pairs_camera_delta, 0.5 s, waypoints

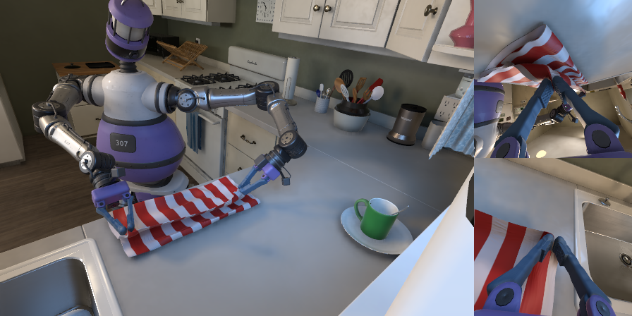R -278 174 658, 54 76 -37, -77 26 -58, 1. L 22 99 844, -72 68 14, 29 49 -82, 2. Camera 1471, 7 -87 -49

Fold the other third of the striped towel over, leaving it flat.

R: position x=+0 y=+0 z=+0 grip=-1 | L: position x=+15 y=+0 z=+5 rotation rx=-0.6 ry=-2.6 rz=+0.6 grip=-2
